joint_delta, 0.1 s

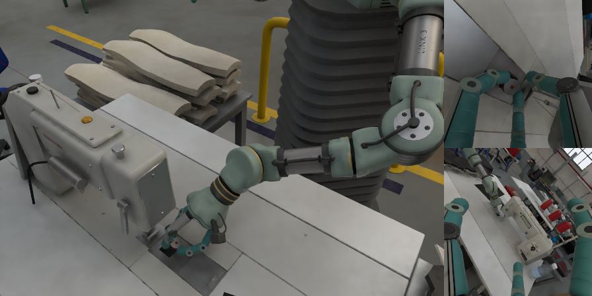R joints 30 46 -15 125 -91 66 -152, 428 -103 419, 21 97 -16, 96 -17 22, 142, tips 0 -82 147, 71 41 147, -71 41 147. L joints 24 52 -45 82 27 -45 -92, 580 475 36, 70 19 -68, 56 45 70, 28, tips 0 22 147, 19 -11 147, -20 -11 146. Torso joints 424. Camera 510 860 623, -8 -75 -65, -99 12 -2

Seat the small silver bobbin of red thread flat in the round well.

R500500501500500500500500 L523468493449490519485497t500501500i498500500m502500500
